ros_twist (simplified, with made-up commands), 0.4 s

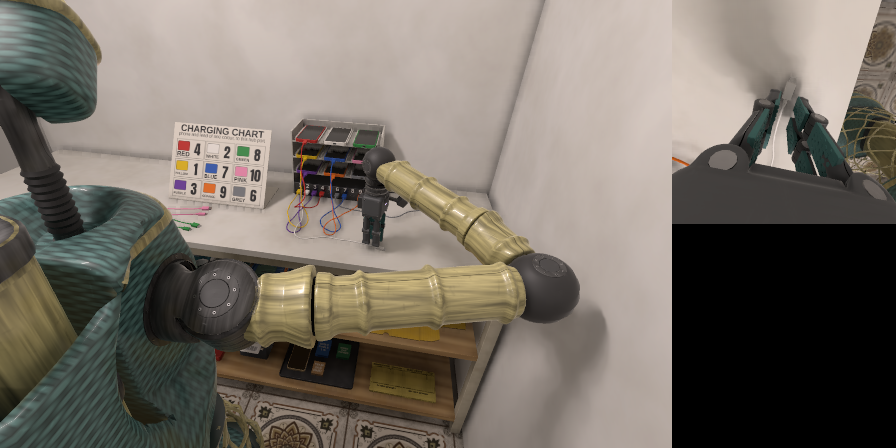R 548 -447 797, -1 -1 -100, -96 27 0, 20. Base. Camera -329 -453 1392, 84 11 -54, 15 -99 3

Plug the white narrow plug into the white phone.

twist: {linear: {x: 0.000, y: -0.003, z: -0.045}, angular: {x: 0.00, y: 0.00, z: -0.04}}
gripper: {position: 0.020}
cmd_vel: {linear: {x: 0.000, y: 0.000}, angular: {z: 0.000}}
